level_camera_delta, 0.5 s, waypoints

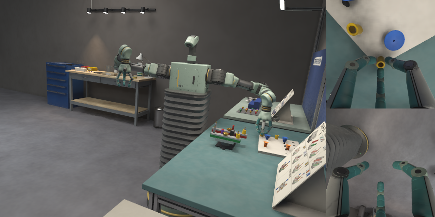R -268 243 1746, 0 100 0, -94 0 35, 63, tips 0 -39 147, 34 20 147, -34 20 147. L 710 472 1539, 1 100 0, -45 0 -89, 25, tips 0 20 147, 18 -10 147, -18 -11 147. Base. Camera 513, 2 23 97, 100 -7 0

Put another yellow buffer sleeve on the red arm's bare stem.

R500500500500500500499t500499500i500500500m500500500 L499488499500500500491t500497499i496503499m504503499 B500500500
